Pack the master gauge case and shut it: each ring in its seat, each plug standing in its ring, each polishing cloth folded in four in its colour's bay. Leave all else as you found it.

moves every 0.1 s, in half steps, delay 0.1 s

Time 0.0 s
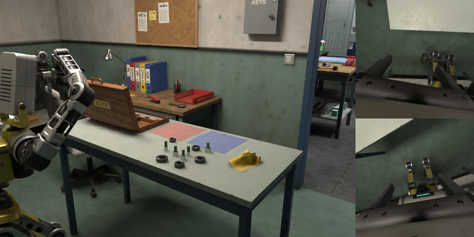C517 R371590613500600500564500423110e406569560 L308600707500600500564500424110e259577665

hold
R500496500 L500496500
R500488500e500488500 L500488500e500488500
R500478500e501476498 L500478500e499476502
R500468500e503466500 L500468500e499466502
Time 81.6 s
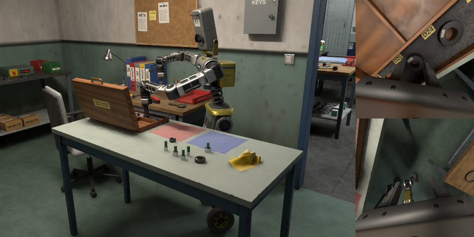C517 R470628857500600499496501600068e515571914 L447660781500600500505500600044e494605727

L500508500
L502508501
L502506501
L501506498
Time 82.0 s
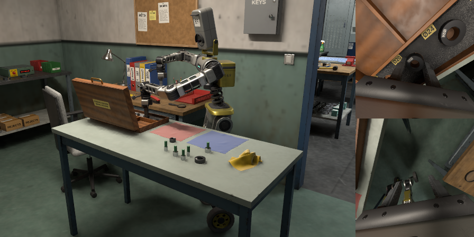C517 R470628857500600499496501600068e515571914 L447662781500600500505500600044e495606727

L501506498
L501506498
L501506498
L501506498
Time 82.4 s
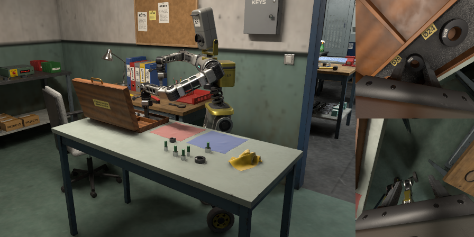C517 R470628857500600499496501600068e515571914 L447663781500600500506500600044e495606727

hold
L500500500500500500500
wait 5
L500500500500500500514
L501500498500500500510
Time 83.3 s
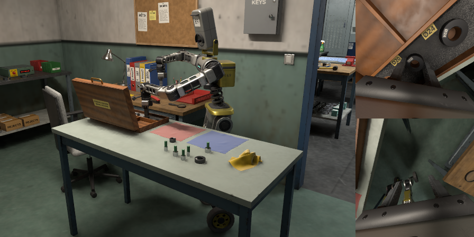C517 R470628857500600499496501600068e515571914 L447663781500600500506500600045e495607727

hold
hold
hold
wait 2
L500482500
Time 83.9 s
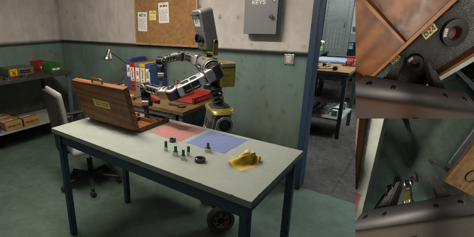C517 R470628857500600499496501600068e515571914 L447663781500600500506500600054e495607727

L500460500
L501440496
L505430488
L515436471500494500500
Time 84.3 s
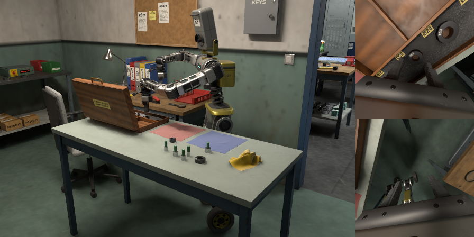C517 R470628857500600499496501600068e515571914 L447651780499600500505500600054e494602724

L527452450500488500500
L533472431500484497500
L535492422500484497500
L535502419500484500500e537504424
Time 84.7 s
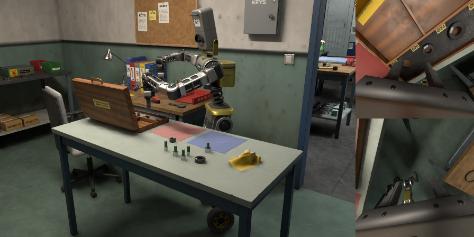C517 R470628857500600499496501600068e515571914 L454644766500600500495500600054e498602710

L536502418500484500500
L536498418498482499500
L535498417500482497500
L536498418501484498500
